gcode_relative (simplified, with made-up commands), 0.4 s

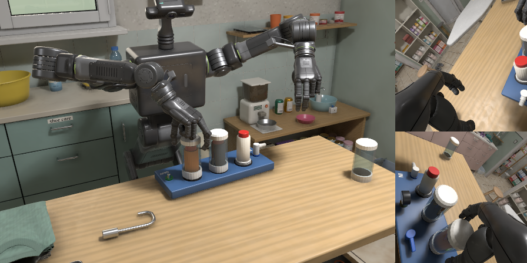R 516 -115 142, 0 0 -100, 72 70 0, 80, tips 15 -1 124, 23 95 126, 6 95 126, -10 39 64, -21 39 58. L 550 239 213, 0 0 -100, -87 50 0, 60, tips 15 -10 124, 23 -84 126, 6 -84 125, -10 -40 66, -21 -39 60. Camera 1400 -473 576, -85 37 -39, 41 91 -3

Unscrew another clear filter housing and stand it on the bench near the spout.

T1 G91 G1 X0.6 Y0.4 Z6.4 A0.0 B0.1 C-22.9 S80.5
T1 M100 (ring) 0.0 0.8 1.8
T2 G91 G1 X0.1 Y-0.4 Z0.0 A0.0 B0.0 C0.0 S59.9
